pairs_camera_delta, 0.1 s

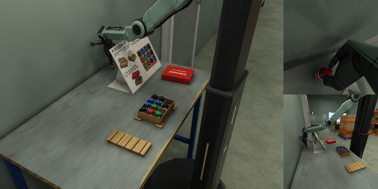R -218 -248 1759, 19 85 50, -6 -50 86, 14, tips 20 33 148, 20 79 150, 8 52 89, -13 48 80. Base. Camera 842, -1 -83 -56

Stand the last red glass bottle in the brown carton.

position x=+0 y=+0 z=+0 grip=-5 thumb thumb_x=+0 thumb_y=+3 thumb_z=+0 index index_x=+1 index_y=-5 index_z=+0 middle middle_x=+0 middle_y=+0 middle_z=+0 ring ring_x=+0 ring_y=+0 ring_z=-1 | base forward=+0 left=+0 turn_left=+0.0
